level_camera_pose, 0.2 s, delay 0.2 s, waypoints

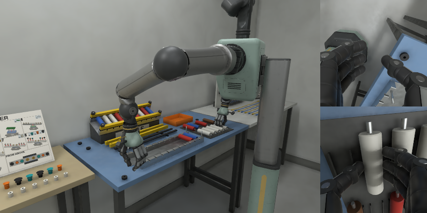R 480 546 1642, -16 98 -14, -74 -21 -64, 28, tips 0 -24 145, 23 21 147, 0 21 147, -23 22 146. L -110 449 837, 6 100 -2, -87 6 48, 24, tips 0 22 145, 23 -20 147, 0 -20 147, -23 -20 147. Base. Camera 579, 0 23 97, 100 0 0
R620637660484598486426479436028t500500500i500500500m500500500r500500500 L472612459506600498413506548024t500500500i500500500m500500500r500500500 B500500500

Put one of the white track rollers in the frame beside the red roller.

R620634660484598486426479436011t500514495i500492498m500494498r500494498 L472612459506600498413506548025
